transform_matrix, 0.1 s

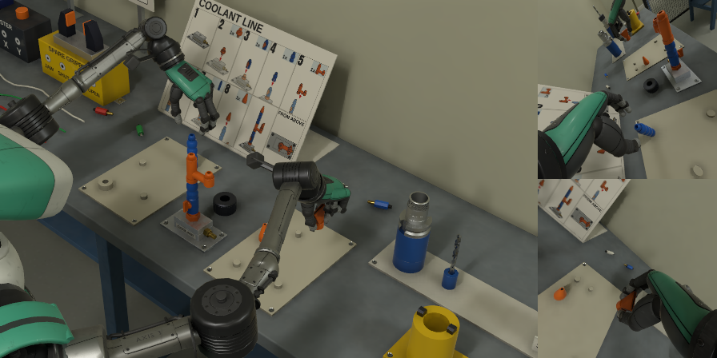R 706 -9 116, 7 2 -100, 91 41 7, 17, tips 15 28 124, 24 60 126, 6 59 125, -11 42 56, -22 42 51. L 627 385 126, 0 0 -100, -50 87 0, 52, tips 15 -13 125, 24 -80 125, 6 -80 125, -10 -41 66, -21 -39 60. Camera -70 -1083 1249, 41 67 -62, 86 -50 3
right matrix: -0.413 0.908 0.067 0.706 0.911 0.412 0.025 -0.009 -0.005 0.071 -0.997 0.116; gripper: 0.017; thumb: 0.015 0.028 0.124; index: 0.024 0.060 0.126; middle: 0.006 0.059 0.125; ring: -0.011 0.042 0.056; little: -0.022 0.042 0.051
left matrix: -0.867 -0.498 0.000 0.627 -0.498 0.867 0.001 0.385 -0.001 0.001 -1.000 0.126; gripper: 0.052; thumb: 0.015 -0.013 0.125; index: 0.024 -0.080 0.125; middle: 0.006 -0.080 0.125; ring: -0.010 -0.041 0.066; little: -0.021 -0.039 0.060

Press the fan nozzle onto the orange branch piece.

right matrix: -0.404 0.913 0.063 0.703 0.915 0.403 0.023 -0.006 -0.005 0.067 -0.998 0.152; gripper: 0.002; thumb: 0.016 0.039 0.121; index: 0.023 0.054 0.124; middle: 0.006 0.053 0.123; ring: -0.011 0.043 0.056; little: -0.021 0.041 0.051
left thumb: 0.015 -0.014 0.124
